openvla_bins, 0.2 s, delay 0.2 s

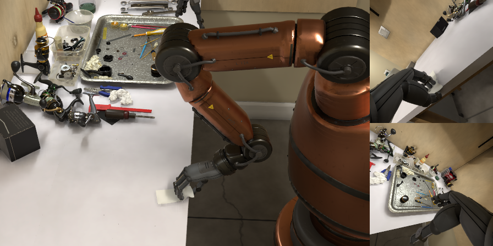R 15 -295 1580, 0 75 66, -67 -49 56, 81, tips 13 -10 103, 18 89 104, 3 90 105, -11 90 102. L 11 169 1378, -27 75 60, 95 10 30, 22, tips 14 -28 104, 17 -62 105, 4 -62 105, -11 -62 102. Camera 1038, 0 -75 -66

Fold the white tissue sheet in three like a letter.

128 128 128 128 128 128 255 128 128 128 128 128 128 128 128 128 128 128 128 128 127 127 130 143 111 70 128 128 128 128 128 128 128 128 128 128 128 128
